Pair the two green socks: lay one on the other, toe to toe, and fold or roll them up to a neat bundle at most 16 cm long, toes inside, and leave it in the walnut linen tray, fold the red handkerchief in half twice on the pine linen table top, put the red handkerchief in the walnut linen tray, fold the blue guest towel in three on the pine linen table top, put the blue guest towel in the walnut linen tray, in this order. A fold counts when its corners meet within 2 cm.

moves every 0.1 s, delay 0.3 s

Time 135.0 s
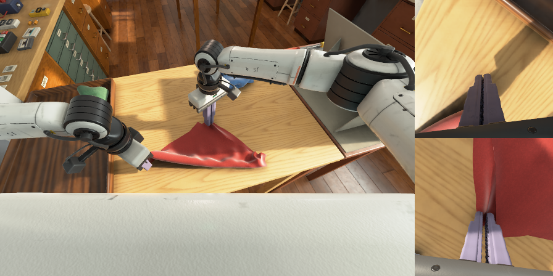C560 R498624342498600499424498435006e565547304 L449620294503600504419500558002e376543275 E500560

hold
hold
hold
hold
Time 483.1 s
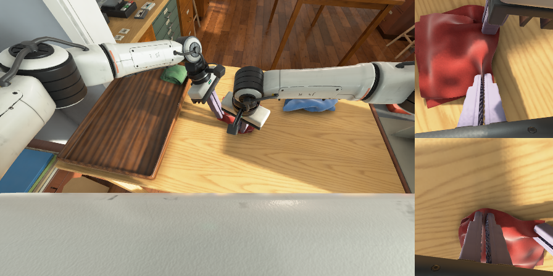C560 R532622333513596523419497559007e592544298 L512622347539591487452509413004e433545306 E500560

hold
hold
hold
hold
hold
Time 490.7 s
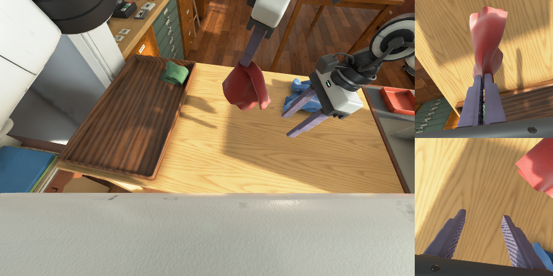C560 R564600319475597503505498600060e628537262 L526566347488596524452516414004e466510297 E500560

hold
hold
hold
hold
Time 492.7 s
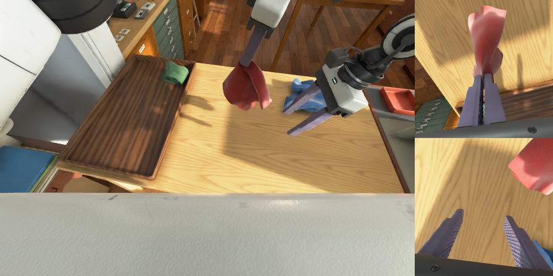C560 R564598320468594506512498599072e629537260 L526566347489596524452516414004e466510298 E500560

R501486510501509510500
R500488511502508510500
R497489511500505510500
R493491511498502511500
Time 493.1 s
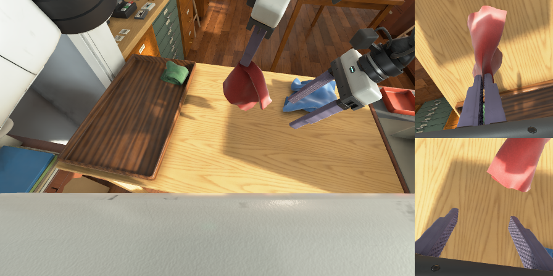C560 R565591324455588513525499597085e631536254 L526566347489596524452516414004e466510297 E500560

R487492513498500512500
R483492515498500512500
R480493515498500512500
R480494514498500512500
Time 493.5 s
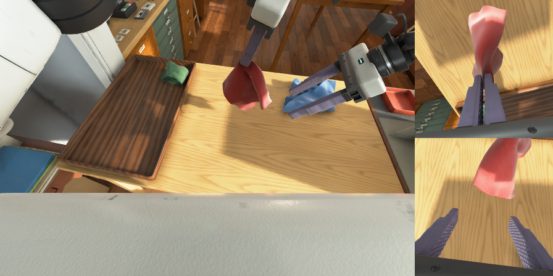C560 R563588329442580515531504595085e632537253 L526566347489596524452516414004e466510297 E500560

R483495512498500511500
R486495509498501511500
R492496505499501507500
hold
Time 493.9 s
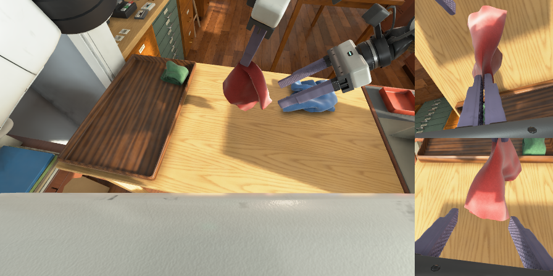C560 R555585335429569513529513595085e629540259 L526566347489596524452516414004e466510297 E500560

hold
hold
hold
hold
hold
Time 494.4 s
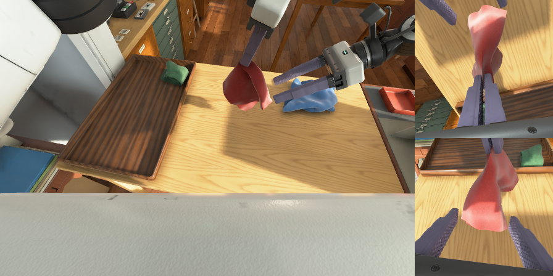C560 R552584337423563512529516594085e628542261 L526566347489596524452516414004e466510297 E500560

hold
hold
hold
hold
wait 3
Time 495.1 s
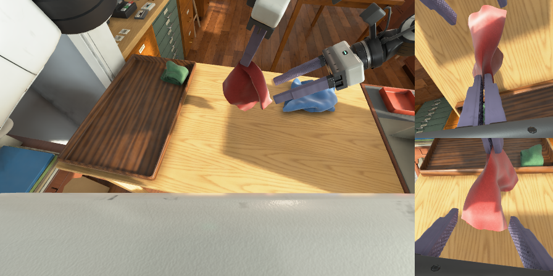C560 R552584337424563512529516594085e628542261 L526566347489596524452516414004e466510297 E500560

hold
R500501500504500502497 L497500498500493500500e499505501
R500501500508500504494 L493500495500485500500
R501501500510500505500 L489500493500483500500
R501500500510499505490 L488499492500483500500
R502500500509499505500 L486499491500483500500
R501501500509500505497 L486500490500483500500
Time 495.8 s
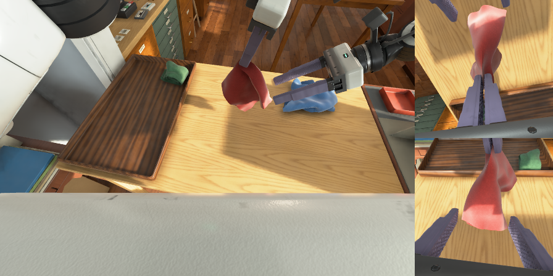C560 R552585337422560516528512595085e629542259 L524566346486596523461516409004e466511298 E500560

R502502499509500505500 L486500490500482500500
R502501499509500505497 L486500490499482500500
R502501499509500506500 L486500491499483500500
R501501498510500506497 L488500491500483500500
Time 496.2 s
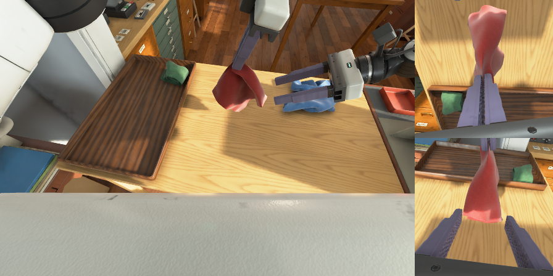C560 R552585337418552524527500596072e631543253 L519566343481596519486517402004e462510299 E500560

R502502498510500505500 L491500491500483501500
R501502498509500505497 L493500492500483501500
R501502500509500505500 L494501492499482500500e500497498
R501502500509500505497 L495501492500482500500
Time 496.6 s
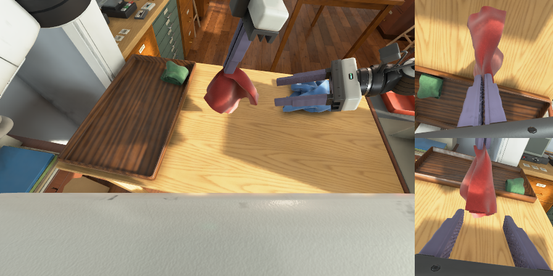C560 R553586337414541530528488595066e633545248 L513566339477596513512517402004e459509300 E500560

R501501500509500505500e500502498 L496499493500482500500
R500500500509500505500 L496499492500482500500
R498501500509499504500 L496500492500482500500
R495503499507499503497 L496500492500482500500e499495498
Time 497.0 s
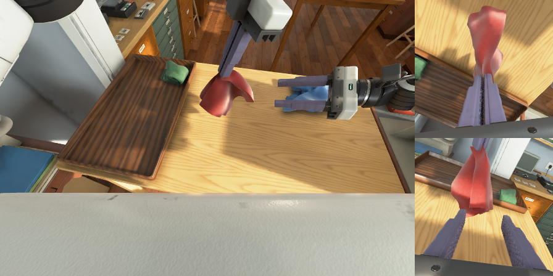C560 R553587336411530535529477593060e633546245 L510565336474596507538516409004e459508299 E500560

R494502501506500503500 L496500493500482500500
R492502501506500503500 L496500493500482500500
R489503502506500504500 L497500494500482500500
R487502502506500504500 L498500494500482500500
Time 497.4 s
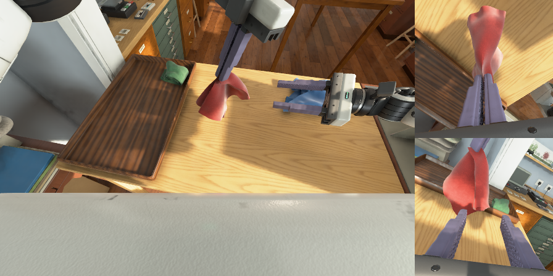C560 R553588337409520538530467590057e633548245 L509565333473596499561517422004e458507299 E500560

R486502502506500503500 L498499494500482500500
R485502502506500503497 L498499495500482500500
R484502503506500503507 L499500495499482500500
R484502503506500503505 L499500496499482500500
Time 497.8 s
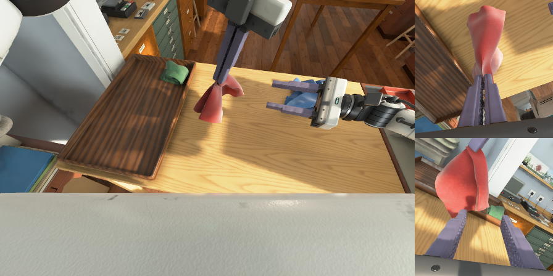C560 R548589338409511539532461586057e631553247 L507565330474596492580517442004e457507299 E500560

R485502503507500503500 L500500497500482500500
R485502502507500504500 L500500498501484500500
R487501502506500504500 L500500498500490500500
R488500502506500503500
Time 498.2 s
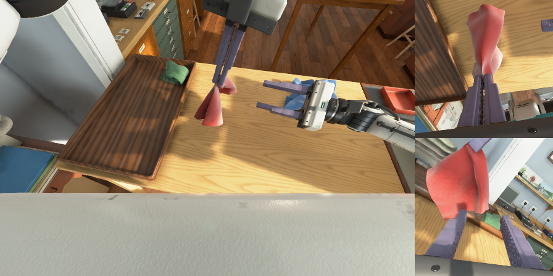C560 R541590339408503540534454582057e629559249 L506565329477596485592516466004e456507300 E500560

R490501502506500503500e493510505
R493501501506500503500
R496500501504500502503
hold
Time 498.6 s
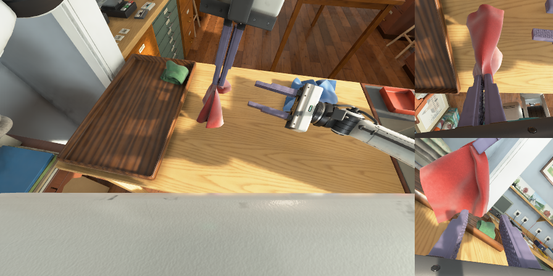C560 R535591340408495539536448577052e625566251 L506565328480596482597517481004e455507300 E500560

hold
hold
R500500500499500500495
hold
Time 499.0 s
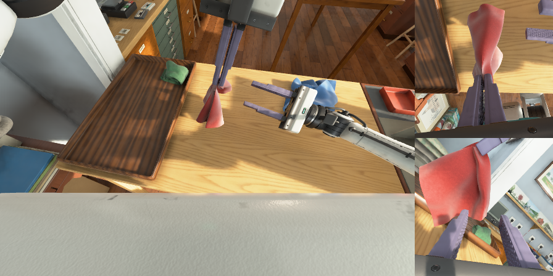C560 R533591341408489539538445574052e623569252 L506565328480596482597517481004e455508300 E500560

hold
hold
hold
hold
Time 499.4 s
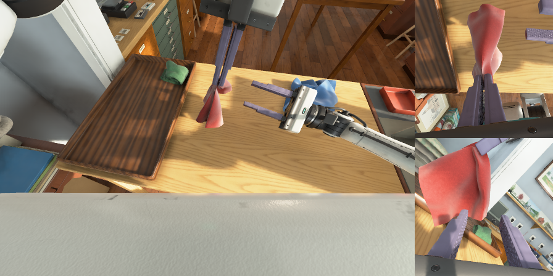C560 R533591341408490539538445575050e623568252 L506565328480596482597517480004e455508300 E500560

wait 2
R493500502
R486499504
R482498506
R483498506
R484499506
R484499506
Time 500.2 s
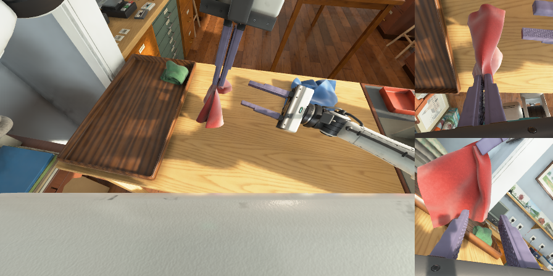C560 R530591342408490539538445575050e622570253 L506565328480596482597517480004e455508300 E500560

R485498506
R485498506
R484499506
R485498506
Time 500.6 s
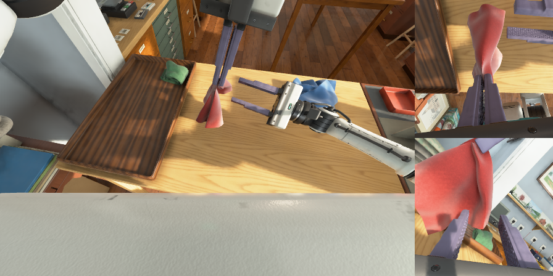C560 R523590345408490539538445575050e619572257 L506565328480596482597517480004e455508300 E500560

R491499504
hold
hold
hold
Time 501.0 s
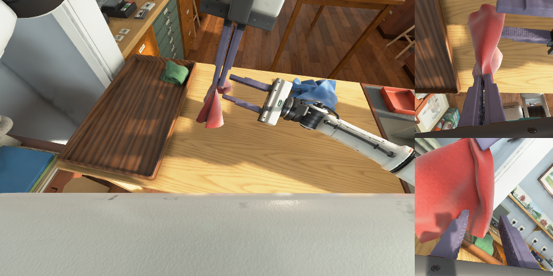C560 R516589347408490539538445575050e615574261 L506565328480596482597517480004e455508300 E500560

R500500500500500500491
hold
hold
hold
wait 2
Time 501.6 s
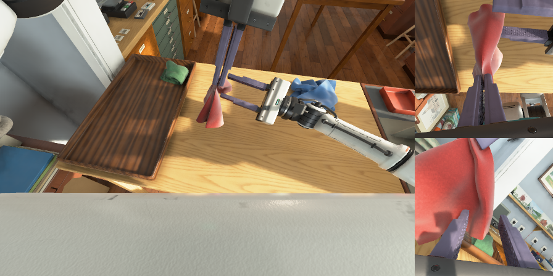C560 R515589348408490539538445575050e615575261 L506565328480596482597517480004e455508300 E500560

R499499500500500500492
hold
hold
hold
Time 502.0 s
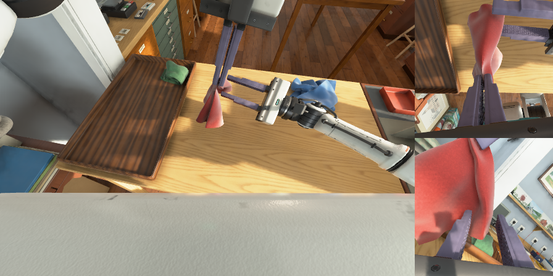C560 R515589348408490539538445575033e615575261 L506565328480596482597517480004e455508300 E500560

R500500500500500500492
hold
hold
hold
hold
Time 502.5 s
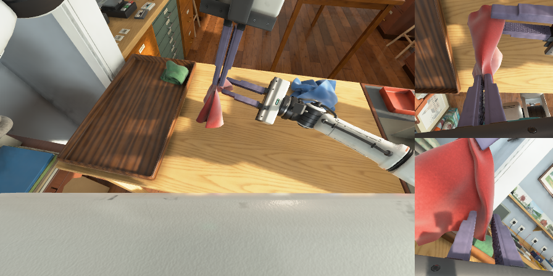C560 R515589348408490539538445575025e615575261 L506565328480596482597517480004e455508300 E500560

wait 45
R500500500501500500490
hold
R500500500500500500500
hold
hold
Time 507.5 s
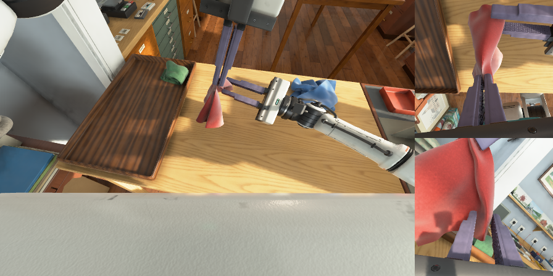C560 R515589348408490539538445574025e615575261 L506565328480596482597517480004e455508300 E500560

hold
R500500500500500500494
R499500500
hold
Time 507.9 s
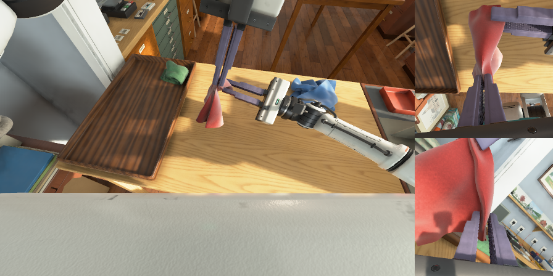C560 R515589348408490539538445574015e615575261 L506565328480596482597517480004e455508300 E500560

hold
hold
hold
hold
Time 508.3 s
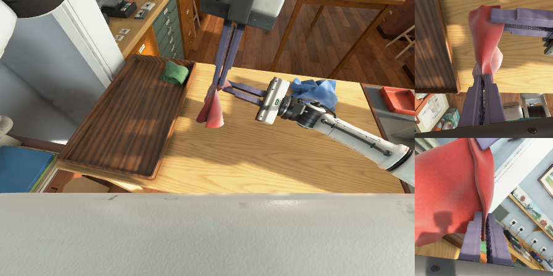C560 R515589348408490539538445574009e615575262 L506565328480596482597517480004e455508300 E500560

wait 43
R500500500500500500495
hold
hold
hold
hold
hold
hold
R500500501500500500490
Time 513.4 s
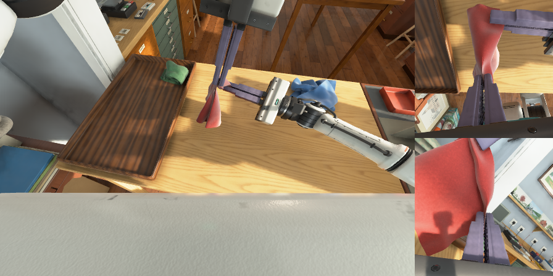C560 R514589348408490539538445574003e615575262 L506565328480596482597517480004e455508300 E500560

hold
hold
hold
hold
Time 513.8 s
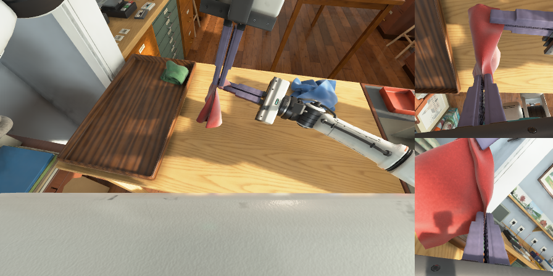C560 R515589348408489539538445574003e615575262 L506565328480596482597517480004e455508300 E500560

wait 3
B500500502
B500500512
B500500528
R499500500 L499500501500499500500 B500500541
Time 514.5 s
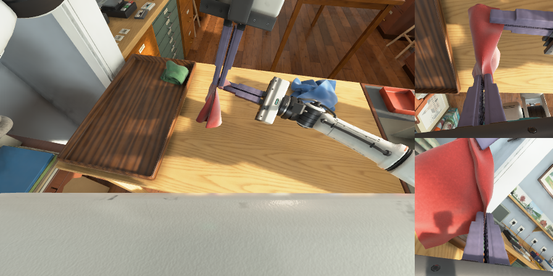C560 R514589348408489539538445574003e614575262 L506565328480596482597517480004e455508300 E500560

R498500500 B500500541
B500500528
L501500499
R502500500
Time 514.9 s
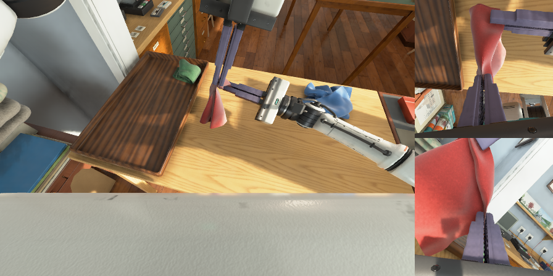C560 R514589348408489539538445574003e615575260 L506565328480596481597517481004e456508301 E500560

R502500500
hold
hold
hold
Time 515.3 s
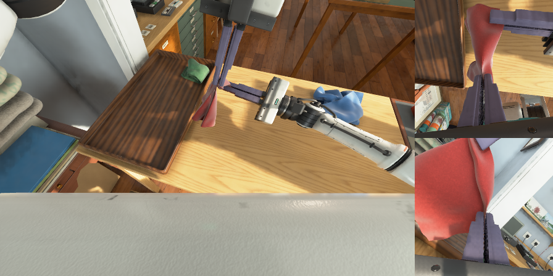C560 R514589348408489539538445574003e614575262 L506565328480596481597517481004e454508300 E500560

hold
hold
hold
hold
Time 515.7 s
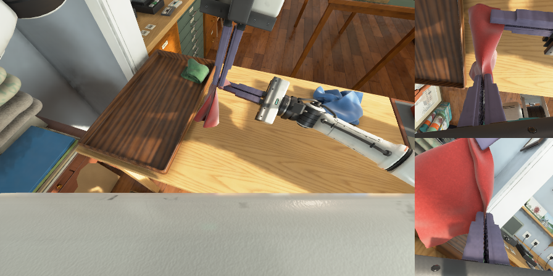C560 R515589348408489539538445574003e614575262 L506565328480596481597517481004e455508300 E500560

hold
hold
hold
hold
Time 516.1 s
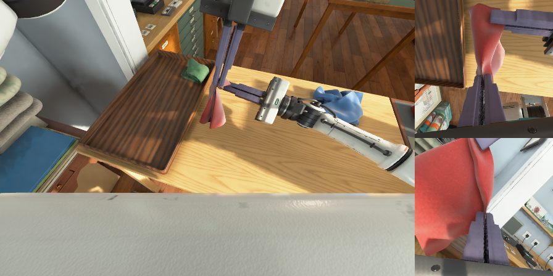C560 R515589348408489539538445574003e615575262 L506565328480596481597517481004e455508300 E500560

hold
hold
hold
hold
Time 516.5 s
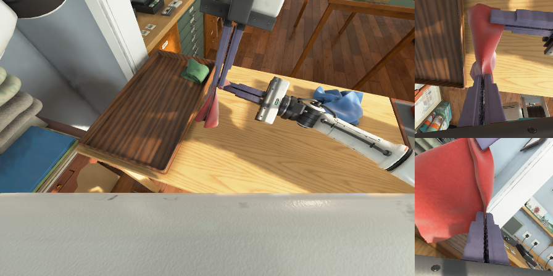C560 R515589348408489539538445574003e615575262 L506565328480596481597517481004e455508300 E500560

hold
hold
hold
hold
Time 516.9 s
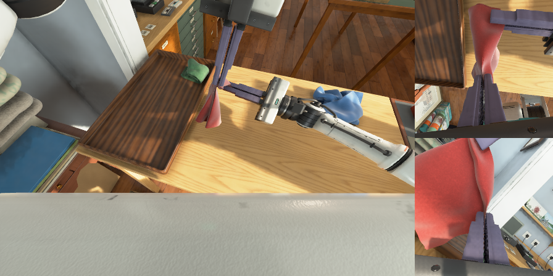C560 R515589348408489539538445574003e615575262 L506565328480596481597517481004e455508300 E500560

hold
hold
hold
hold
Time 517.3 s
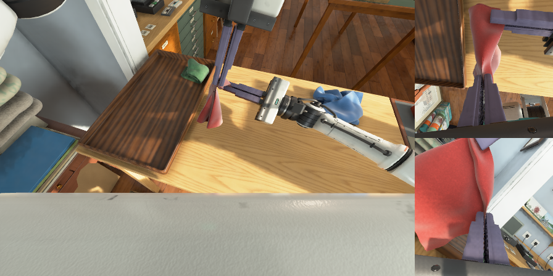C560 R515589348408489539538445574003e615575262 L506565328480596481597517481004e455508300 E500560

hold
hold
hold
hold
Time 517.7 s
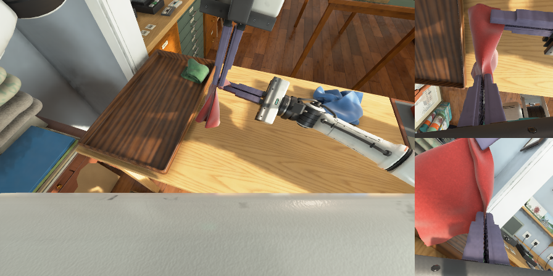C560 R515589348408489539538445574003e615575262 L506565328480596481597517481004e455508300 E500560

hold
hold
hold
hold
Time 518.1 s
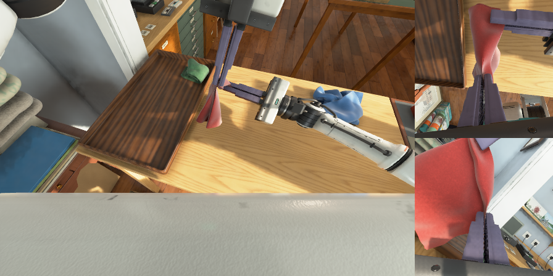C560 R515589348408489539538445574003e615575262 L506565328480596481597517481004e455508300 E500560

hold
hold
hold
R499498502496496496500 L496499503501503499500
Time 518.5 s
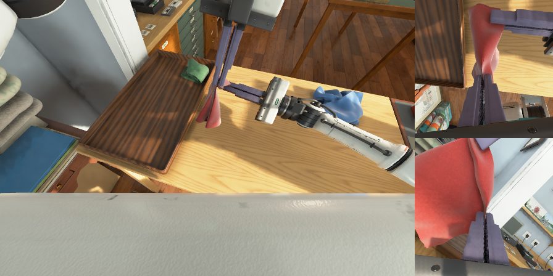C560 R515589348408489539538445574003e615575262 L506565328480596481597517481004e455508300 E500560

R498497503491493492500 L492498506502507499500
R498496504490492491500 L489497507502508498500
R497497504491493491500 L489498507502509498500
R497497505492494490500 L489498508503510498500
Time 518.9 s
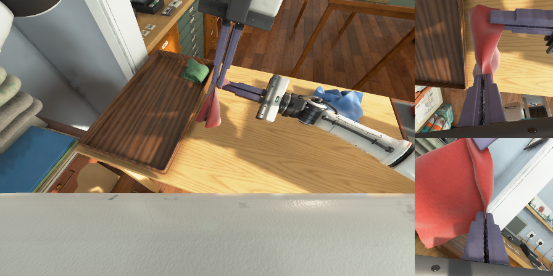C560 R514588349407494536533447578003e615573263 L505565329480596483596516478004e454507300 E500560

R497497505493495489500 L488498508503510498500
R496496504493496489500 L487498509503510498500
R496496505493497490500 L486499510503511498500
R496496506494497490500 L486500511503512497500
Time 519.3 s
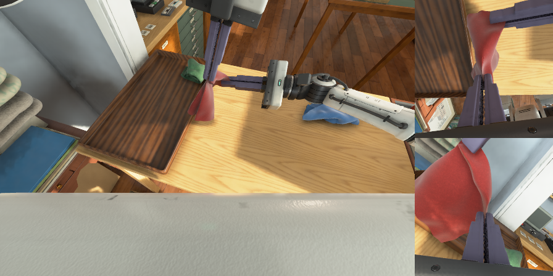C560 R513587350404512526518454587003e616561272 L500564332481598490592515465004e448506301 E500560

R495496506495497489500 L486500512503512497500
R495496505495498489500 L485500511503512498500
R495496505496499489500 L485500511504512498500
R494497506496499489500 L486501512504513497500
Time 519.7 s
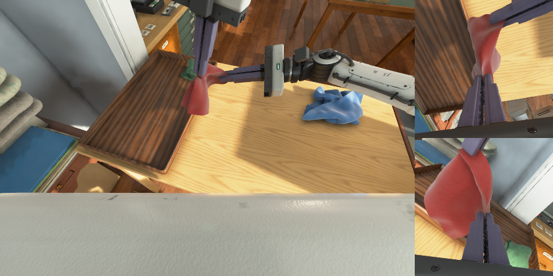C560 R512584353406529519507461592003e614550279 L494563336484599497586513450004e440505301 E500560

R493497506497500488500 L486501513503514497500
R493496505497501488500 L485501513503514497500
R494495504498501489500e486470511 L486501514504514497500
R493496505498501489500 L486502514504514497500e479503497
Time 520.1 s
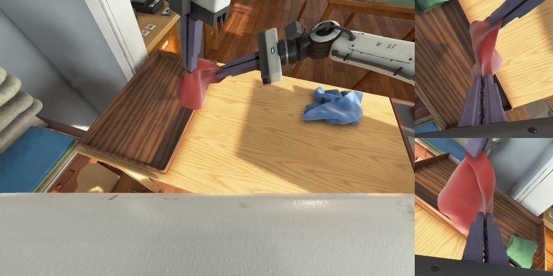C560 R509583355412545515499467594003e610540285 L488564341488599506575513435004e431505301 E500560

R493496505498502489500e484476510 L486503514504514497500
R493496505499502489500 L485503514504514497500
R492498504499503489500 L485505514504514497500
R492497505500504489500 L485504514504514497500
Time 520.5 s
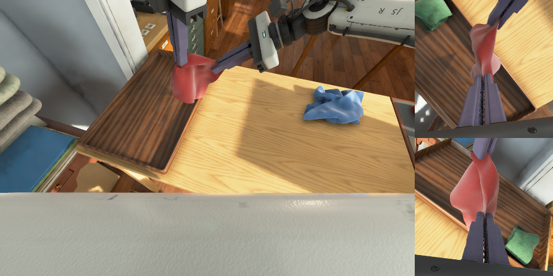C560 R507580357421560515496470595003e604527290 L482564347494599513560514421004e421507300 E500560

R492497505500504490500 L486503514504514497500
R493498504500504490500 L487504514504514497500
R493498505500505490500 L487506515504514497500
R492497506501506490500 L487506515504514497500
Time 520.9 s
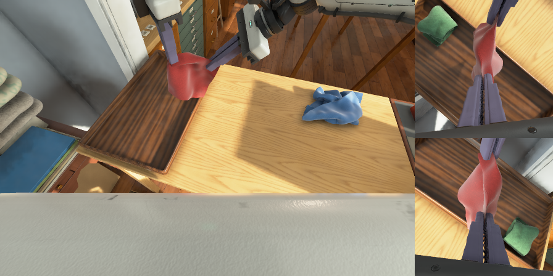C560 R503579359433572518496472596003e597518294 L475566353502598519543516411004e412510298 E500560

R491498505501506491500e473476501 L487506514504514497500
R491498504501506491500 L487506513504514497500
R491498504501507491500 L488505513504513497500
R491498505501507492500 L489505514504513497500
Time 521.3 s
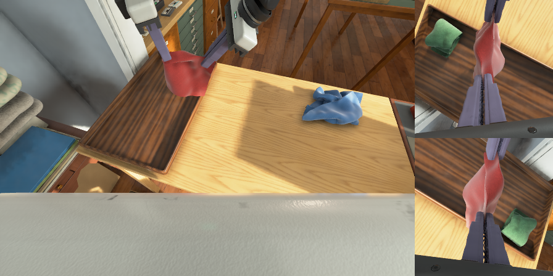C560 R500577361446581523499472596003e587508296 L470569359512597523523520405004e404514296 E500560

R491499505501507492500 L489506513504513498500
R491499504501508493500 L490507513503513498500
R491498504501508493500 L490507513503512498500
R491498504501508493500 L490507512504511497500
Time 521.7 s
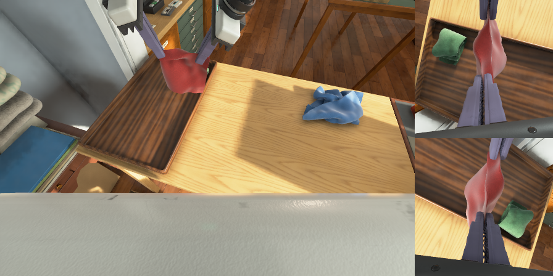C560 R496575363459586529505471595003e575499296 L464571364521594525505525403004e399519294 E500560

R492499504501508494500 L491507512504511497500
R492500503501509495500 L492506512503511498500
R492500503501509495500e478500499 L493506511503511499500
R492500503502509495500 L494507510503510499500
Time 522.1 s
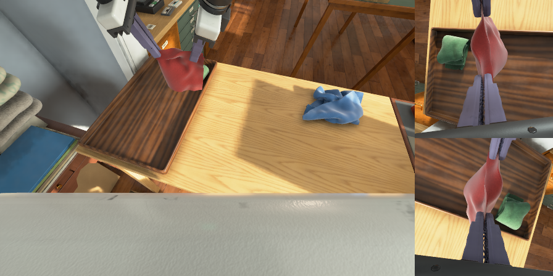C560 R491574364472590534514468594003e562494295 L460574370530592526488530405004e396523293 E500560

R492501502502508496500e481503500 L494507509503509498500
R493500502502508497500 L494507508503508498500
R494501503501508497500e485504501 L494506508502507499500
R496500502501505498500 L497504505501504500500
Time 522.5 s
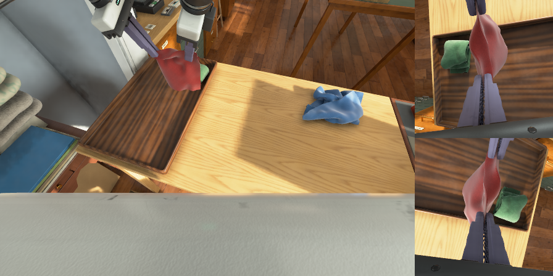C560 R487574365484591539524465591003e551493294 L457576374536590524474534410004e396527294 E500560

L499502502501502500500
hold
hold
hold
